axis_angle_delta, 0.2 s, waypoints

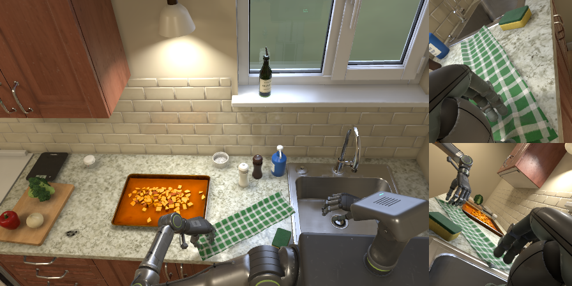R 545 -39 988, 11 60 -79, 15 78 61, 40, tips 18 26 148, 25 84 149, 5 84 149, -15 85 145, -33 88 130. L 411 515 943, 1 -2 -100, -53 85 -2, 36, tips 18 -29 148, 25 -83 149, 5 -83 149, -15 -83 144, -33 -86 130. Camera -384 311 2292, 73 11 -68, 9 -99 -7

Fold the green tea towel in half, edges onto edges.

right position: 0.0 0.0 0.0; gripper: 4.0; thumb: 0.0 0.0 0.0; index: 0.0 0.0 0.0; middle: 0.0 0.0 0.0; ring: 0.0 0.0 0.0; little: 0.0 0.0 0.0
left position: 0.1 -0.1 -0.6; gripper: 3.6; thumb: 0.0 0.0 0.0; index: 0.0 0.0 0.0; middle: 0.0 0.0 0.0; ring: 0.0 0.0 0.0; little: 0.0 0.0 0.0
